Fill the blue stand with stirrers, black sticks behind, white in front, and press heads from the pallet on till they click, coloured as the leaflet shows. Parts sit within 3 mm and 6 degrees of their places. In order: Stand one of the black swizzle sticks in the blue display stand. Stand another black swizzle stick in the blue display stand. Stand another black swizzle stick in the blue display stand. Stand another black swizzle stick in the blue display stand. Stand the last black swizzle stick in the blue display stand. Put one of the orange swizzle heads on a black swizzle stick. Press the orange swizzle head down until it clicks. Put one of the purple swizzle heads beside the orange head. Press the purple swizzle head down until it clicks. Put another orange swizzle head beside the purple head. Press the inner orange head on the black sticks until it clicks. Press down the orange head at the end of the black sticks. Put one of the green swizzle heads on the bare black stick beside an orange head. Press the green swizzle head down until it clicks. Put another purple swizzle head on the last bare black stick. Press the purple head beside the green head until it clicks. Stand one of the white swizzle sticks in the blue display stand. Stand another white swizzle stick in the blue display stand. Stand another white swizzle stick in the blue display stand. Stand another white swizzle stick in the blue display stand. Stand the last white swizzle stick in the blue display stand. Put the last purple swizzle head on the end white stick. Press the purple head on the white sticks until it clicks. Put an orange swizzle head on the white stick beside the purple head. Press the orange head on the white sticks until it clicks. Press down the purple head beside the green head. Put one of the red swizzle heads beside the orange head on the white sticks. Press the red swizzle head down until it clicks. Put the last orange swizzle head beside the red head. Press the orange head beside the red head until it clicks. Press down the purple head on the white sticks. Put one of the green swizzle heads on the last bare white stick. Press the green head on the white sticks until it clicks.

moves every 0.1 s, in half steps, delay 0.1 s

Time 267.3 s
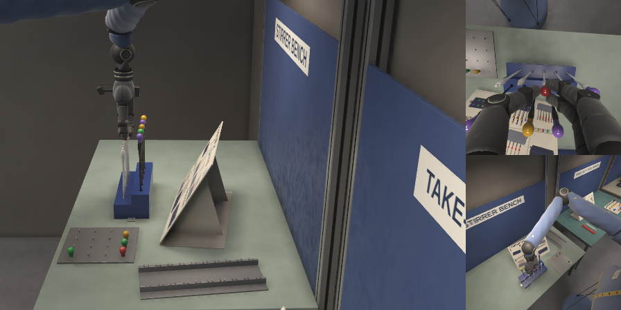C520 R418654725500600500492500600009t500483676i515514677m485516677e444526630

R495450493t500496500i500505500m500505500
R492436470500504500500t500496500i500505500m500504500e500458461
R488432440500510500500
R487448405500516500500
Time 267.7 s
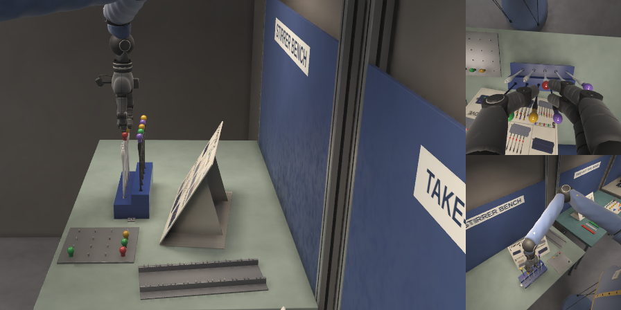C520 R417644721500600500494500600018t500479676i515519677m485520678e444518622

R489474378499520502500t500499500e507480387
R494506370499522502500e504488385
R502530372497522501500e505508387
R508556380497522501500e506538393
